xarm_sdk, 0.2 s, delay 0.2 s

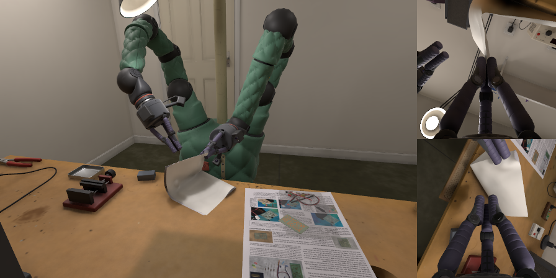R 467 -16 858, 22 64 -74, 24 70 67, 8. L 458 69 843, 97 -22 -4, 14 71 -70, 3. Camera 1033 260 1120, -89 -28 -36, -28 96 -4
right.set_servo_cartesian([466.8, -15.7, 858.4, 137.8, 0.1, 161.3])
right.set_gripper_position(67)
left.set_servo_cartesian([457.5, 68.9, 842.5, -93.1, 45.8, -105.2])
left.set_gripper_position(26)

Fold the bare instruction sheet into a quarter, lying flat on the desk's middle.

right.set_servo_cartesian([467.2, -2.6, 857.0, 137.7, 0.0, 161.4])
right.set_gripper_position(75)
left.set_servo_cartesian([473.0, 114.1, 821.5, -95.9, 17.6, -102.6])
left.set_gripper_position(3)
